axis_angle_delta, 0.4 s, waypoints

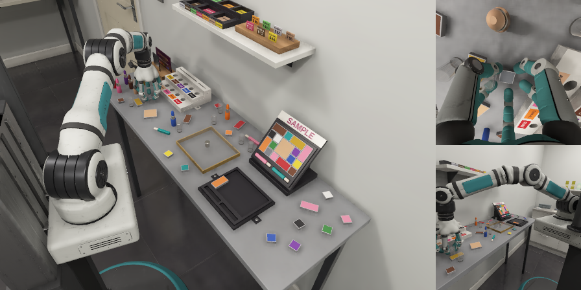R 325 668 23, 0 -1 -100, 93 -38 0, 40, tips 0 -28 146, 26 -9 147, 16 23 147, -16 23 147, -27 -9 146. Base. Camera 198 -593 826, 25 70 -67, 94 -34 0

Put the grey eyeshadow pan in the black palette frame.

position: 0.0 0.1 -0.5; rotation: 0.94 -0.33 -0.04 0.1; gripper: 2.5; thumb: 0.0 0.9 0.0; index: -0.8 0.3 0.0; middle: -0.5 -0.8 0.0; ring: 0.5 -0.7 0.0; little: 0.7 0.2 0.0
